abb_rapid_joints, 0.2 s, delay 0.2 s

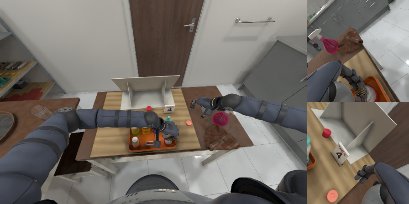R joints 63 76 -88 116 53 -38 32, 480 -301 152, 0 0 -100, 92 39 0, 59, tips 15 10 124, 24 84 125, 7 84 125, -10 40 66, -21 39 60. L joints 64 14 -100 99 62 -42 0, 362 -121 85, 0 0 -100, 0 100 0, 14, tips 15 -29 124, 23 -57 126, 6 -59 125, -10 -43 56, -22 -42 51. Torso joints 746. Base. Camera 127 -7 702, 63 -6 -77, -9 -100 0
T_ROB_R: MoveAbsJ [62.7,75.5,-87.6,115.6,53.3,-37.6,31.7], vmax, fine, tool0;
T_ROB_R: g_MoveTo 59.0;
T_ROB_R: Set_thumb [14.9,9.8,124.3];
T_ROB_R: Set_index [24.1,83.8,125.5];
T_ROB_R: Set_middle [6.7,83.8,125.0];
T_ROB_R: Set_ring [-9.8,40.4,66.1];
T_ROB_R: Set_little [-20.9,39.4,59.7];
T_ROB_L: MoveAbsJ [63.6,14.0,-99.9,98.9,61.7,-42.2,0.2], vmax, fine, tool0;
T_ROB_L: g_MoveTo 14.0;
T_ROB_L: Set_thumb [15.4,-29.1,124.3];
T_ROB_L: Set_index [23.2,-57.4,126.1];
T_ROB_L: Set_middle [6.3,-58.9,125.2];
T_ROB_L: Set_ring [-10.3,-42.5,56.0];
T_ROB_L: Set_little [-21.8,-41.6,51.1];
Set_torso [746.0];
Set_base [0.0,0.0,0.0];

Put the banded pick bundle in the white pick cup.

T_ROB_R: g_MoveTo 59.3;
T_ROB_R: Set_thumb [15.0,9.7,124.3];
T_ROB_R: Set_index [24.1,83.5,125.5];
T_ROB_R: Set_middle [6.7,83.3,125.0];
T_ROB_R: Set_little [-20.7,39.4,59.8];
T_ROB_L: g_MoveTo 17.3;
T_ROB_L: Set_thumb [15.4,-26.7,124.3];
T_ROB_L: Set_index [23.6,-59.4,126.0];
T_ROB_L: Set_middle [6.6,-61.1,125.3];
T_ROB_L: Set_ring [-10.6,-42.9,55.7];
T_ROB_L: Set_little [-21.4,-41.5,51.1];
Set_base [-0.2,0.0,0.0];
